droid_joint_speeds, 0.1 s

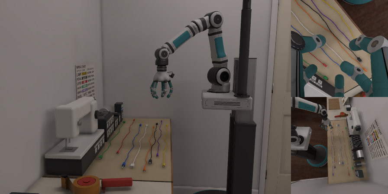R joints -32 3 123 0 54 -58, 409 215 327, 0 0 -100, 0 100 0, 49, tips 0 -49 147, 38 -12 147, 5 8 140, -23 32 147, -49 -16 148. Torso joints 730. Base. Camera 195 1750 561, 20 -97 -15, -98 -20 0

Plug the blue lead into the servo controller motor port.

[0.00, 0.00, 0.00, 0.00, 0.00, 0.00, 0.71, 0.000, 0.000, 0.000, 0.000, 0.000, 0.000, -0.024, -0.036, -0.038, 0.000, 0.000, 0.000, 0.000, 0.000, 0.000, 0.000, 0.000, 0.000, 0.00]
